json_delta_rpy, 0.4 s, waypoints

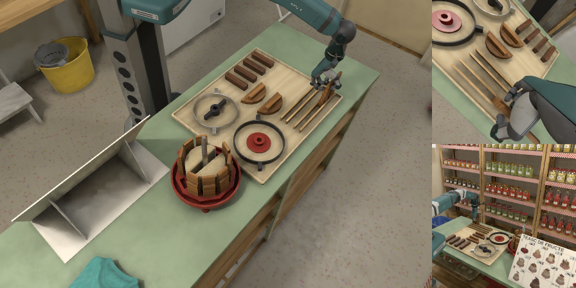R 765 -52 90, 56 -17 -81, -78 23 -58, 19, tips 16 22 106, 17 70 107, 7 44 74. Base. Camera 720 -993 992, -22 52 -83, 92 39 0

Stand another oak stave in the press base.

{"arm": {"position": {"x": -0.3, "y": 1.0, "z": 0.9}, "rotation": {"roll": -0.2, "pitch": 0.0, "yaw": 0.0}, "grip": 0.17, "thumb": {"thumb_x": 0.4, "thumb_y": 2.3, "thumb_z": -0.5}, "index": {"index_x": 0.0, "index_y": -2.1, "index_z": 0.4}, "middle": {"middle_x": -1.0, "middle_y": -0.4, "middle_z": 0.1}}, "base": {"forward": 0.1, "left": 0.0, "turn_left": 0.0}}
